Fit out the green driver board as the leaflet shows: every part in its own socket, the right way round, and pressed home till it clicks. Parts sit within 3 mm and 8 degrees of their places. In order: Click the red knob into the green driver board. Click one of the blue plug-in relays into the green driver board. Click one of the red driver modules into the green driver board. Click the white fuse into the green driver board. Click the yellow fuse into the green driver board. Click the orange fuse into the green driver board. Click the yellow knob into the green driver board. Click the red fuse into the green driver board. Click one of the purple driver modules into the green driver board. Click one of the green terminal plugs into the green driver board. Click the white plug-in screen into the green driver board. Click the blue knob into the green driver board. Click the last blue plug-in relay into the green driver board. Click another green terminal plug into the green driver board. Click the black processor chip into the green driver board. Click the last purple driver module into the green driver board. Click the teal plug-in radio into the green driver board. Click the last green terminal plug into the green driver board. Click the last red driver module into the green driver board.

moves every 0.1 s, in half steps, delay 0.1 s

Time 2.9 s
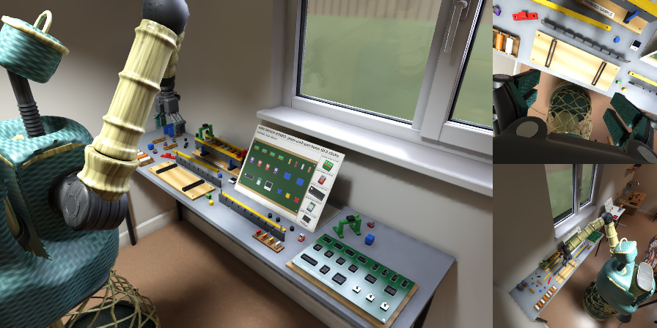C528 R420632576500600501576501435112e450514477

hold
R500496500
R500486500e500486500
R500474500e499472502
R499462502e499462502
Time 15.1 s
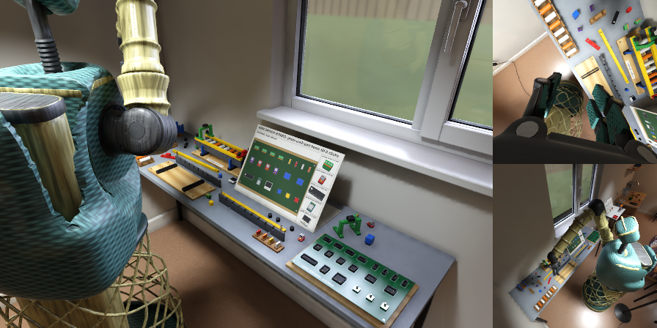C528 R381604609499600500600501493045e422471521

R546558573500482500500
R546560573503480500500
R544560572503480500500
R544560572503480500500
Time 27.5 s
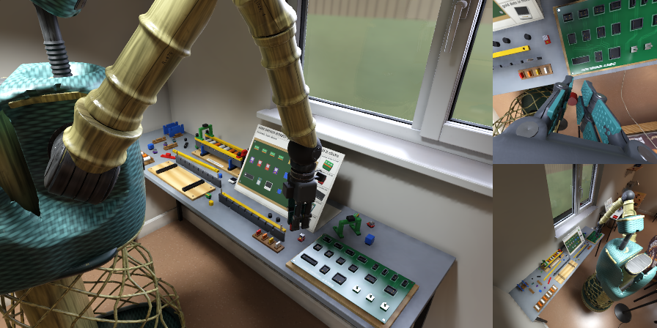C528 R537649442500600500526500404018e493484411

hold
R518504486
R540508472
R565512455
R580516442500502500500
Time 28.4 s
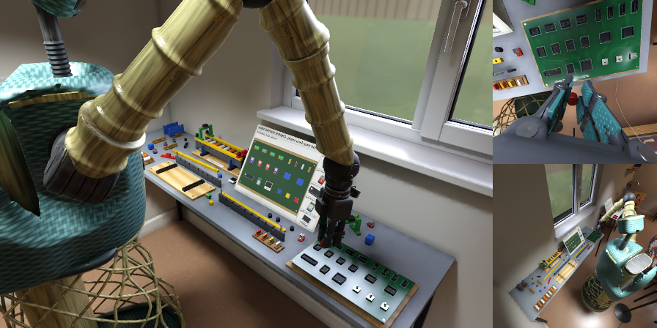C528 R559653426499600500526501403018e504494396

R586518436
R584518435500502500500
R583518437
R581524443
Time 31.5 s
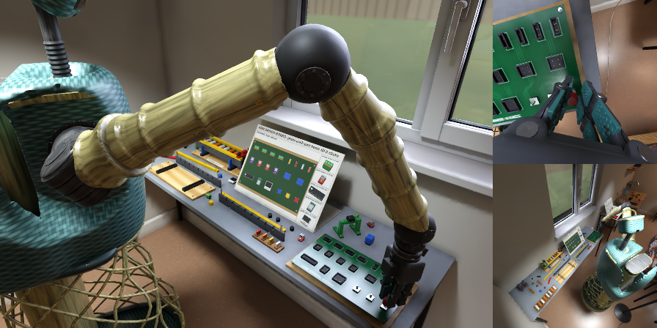C528 R595678399499600500523500403018e524526379

R495502504
R494502501
R498506499
R498514496
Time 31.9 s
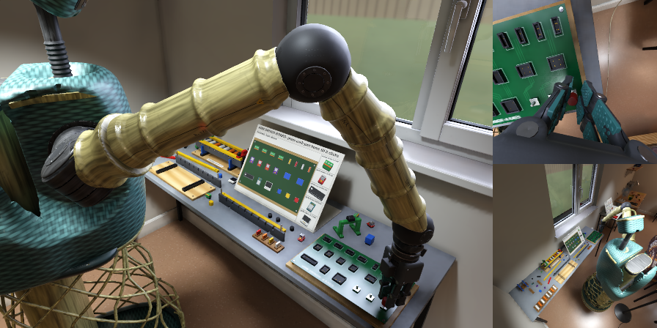C528 R594679399500600500523500403018e524526379

R500522497
R498526499
R498520499
R497518498
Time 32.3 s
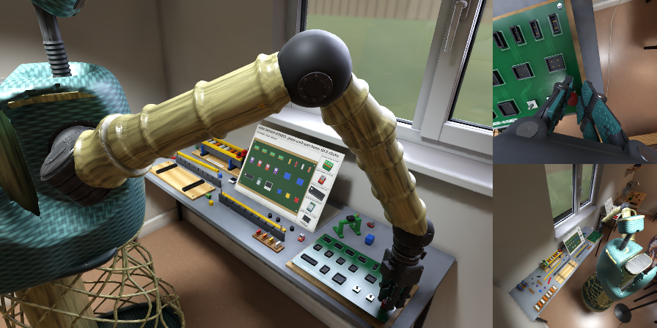C528 R595681399499600500523500403018e526528379

R497504498
R497492498
R498488499
R498488499
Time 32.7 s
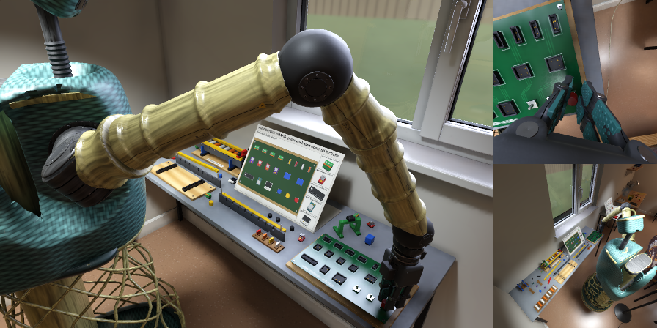C528 R595681399499600501523501403018e525527379

hold
hold
R498488499498500499512
hold
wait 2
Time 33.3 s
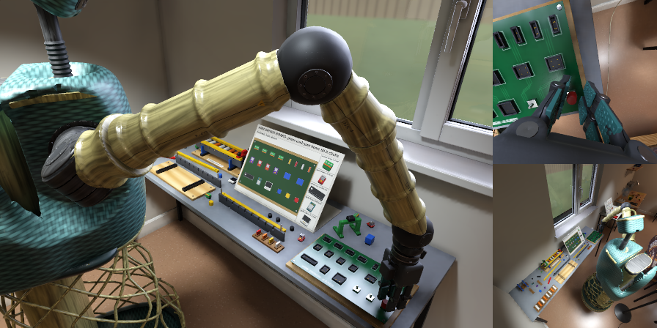C528 R594680399500600500523500403030e525526379

R500502503
hold
R499498502
hold
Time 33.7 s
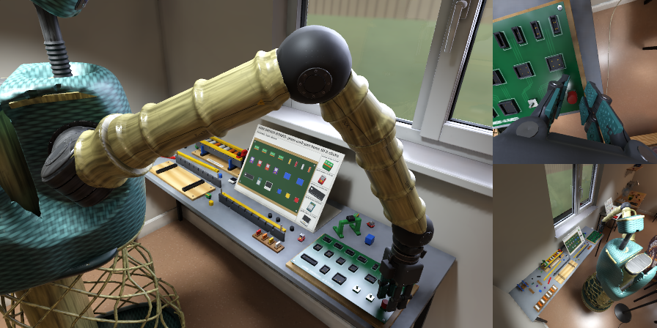C528 R595680399500600500523500403030e525526380

hold
R500476500
R499450504500498500503
R503426520500494500500
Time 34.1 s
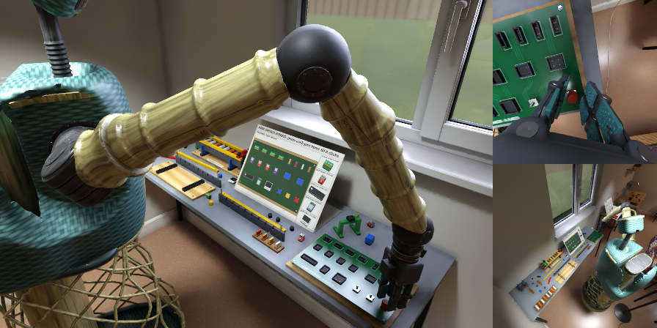C528 R595678399500600500523500403030e524525379

R505418538500492500500
R509440566499486502500e488472521
R512470588499480502500e506496536
R516492601500476500500e515508551
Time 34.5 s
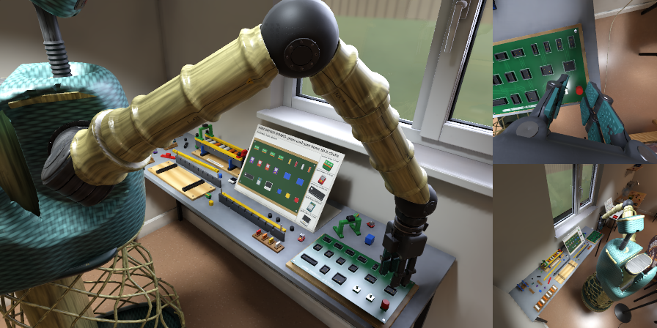C528 R596663408500600500530500405033e520516381

R516498603500476500500
R514500604500476500500
R514500604501476498500
R515500605503476500500
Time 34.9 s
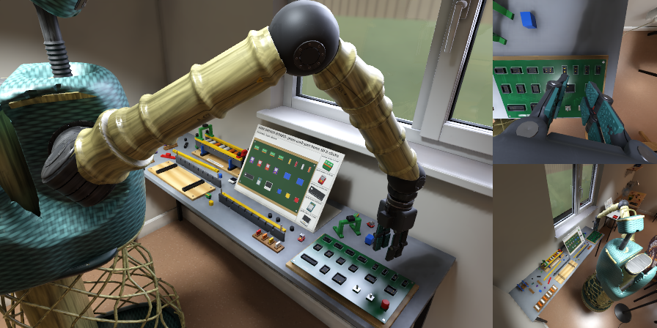C528 R599662430500600499546500411033e523519394

R516500608502476501500
R515500605500476500500
R515506602501478498500
R512530593501480498500e521544550
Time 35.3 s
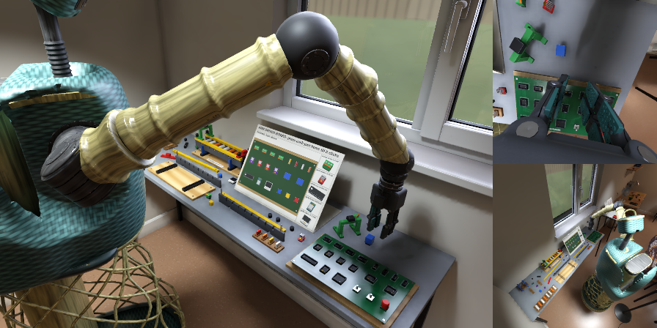C528 R603662452499600499562500421033e526524407

R511556573501484498500
R507572542501490498500
R501572518
R499554504
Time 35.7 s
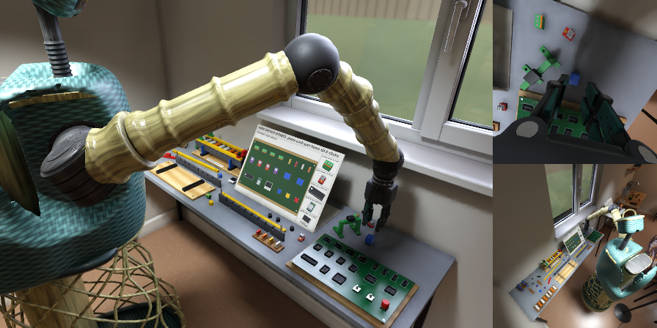C528 R605675469500600499571500430033e532537419

R498532499
R500514497
hold
R498500499
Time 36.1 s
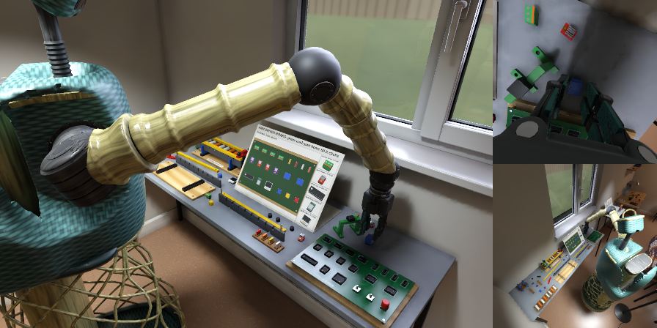C528 R605681469500600500571500430033e533540420

R498500499
R500502497
R501512498
R502522501
